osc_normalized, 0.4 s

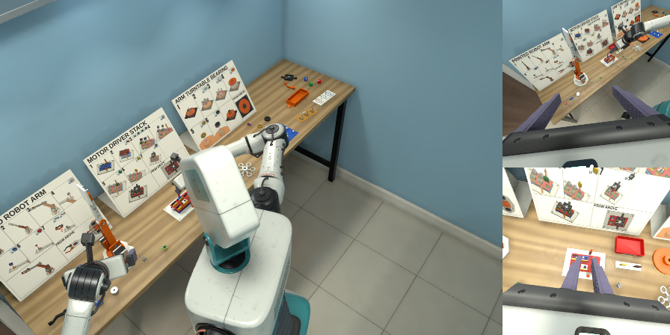R 477 -462 120, 47 -18 -87, -38 -93 -1, 25. L 393 78 458, 39 -55 -74, -81 -58 1, 128. Base. Camera -179 499 1403, 23 -65 -72, -96 -29 -4

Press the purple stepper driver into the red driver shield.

[0.000, 0.000, 0.000, 0.000, 0.000, 0.000, 0.60, -0.121, -0.025, 0.131, 0.139, 0.106, 0.337, -1.00, 0.000, 0.000, 0.000]
